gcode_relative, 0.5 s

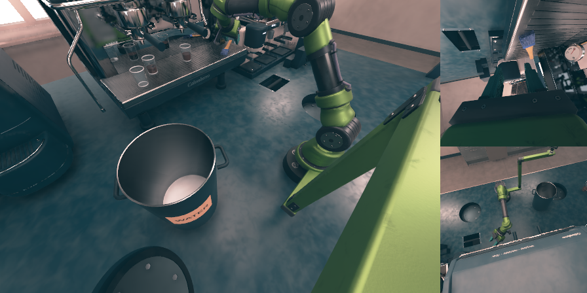R 592 -176 281, 35 -69 -63, 92 37 11, 46. Camera 33 449 538, 43 -42 -80, -70 -72 0

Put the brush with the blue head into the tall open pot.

G91 G1 X65.9 Y-32.4 Z-32.8 A-1.5 B5.3 C10.6 S45.5
